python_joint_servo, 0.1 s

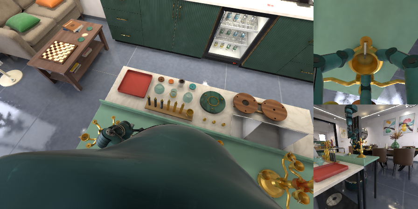R joints -72 -6 112 -41 -98 -105, 231 232 944, 1 0 -100, -98 21 -1, 40, tips 0 -30 152, 23 13 152, -25 14 152. Torso joints 844. Base. Camera 91 18 1719, 44 13 -89, 28 -96 0
arm.servo_j([-1.263, -0.110, 1.960, -0.718, -1.717, -1.827])
arm.gripper.move(0.040)
arm.move_thumb(0.000, -0.030, 0.152)
arm.move_index(0.023, 0.013, 0.152)
arm.move_middle(-0.025, 0.014, 0.152)
torso.move(0.844)
base.move(0.000, 0.000, 0.000)

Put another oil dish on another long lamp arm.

arm.servo_j([-1.250, -0.124, 1.980, -0.710, -1.707, -1.833])
arm.gripper.move(0.025)
arm.move_thumb(0.000, -0.017, 0.147)
arm.move_index(0.011, 0.003, 0.146)
arm.move_middle(-0.010, 0.004, 0.145)
